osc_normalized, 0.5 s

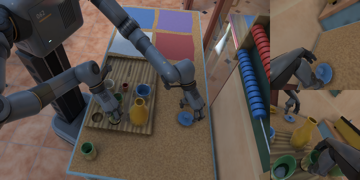R 434 -120 97, 0 1 -100, 94 -35 0, 43, tips 18 16 124, 26 77 125, 6 75 125, -14 43 56. L 726 65 64, -1 1 -100, -92 39 1, 69, tips 17 -4 124, 27 -89 125, 6 -89 125, -13 -40 66. Base. Camera 719 -433 836, -29 51 -81, 87 49 0

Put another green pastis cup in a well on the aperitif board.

[-0.005, -0.001, -0.069, 0.000, 0.000, 0.000, 0.40, 0.000, 0.000, 0.000, 0.000, 0.000, 0.000, 0.000, 0.000, 0.000, 0.000, 0.000, 0.000, 0.000, 0.000, 0.000, 0.000, 0.000, 0.000, -0.44, 0.000, 0.000, 0.000, 0.000, 0.000, 0.000, 0.000, 0.000, 0.000, 0.000, 0.000, 0.000, 0.000, 0.000, 0.000]
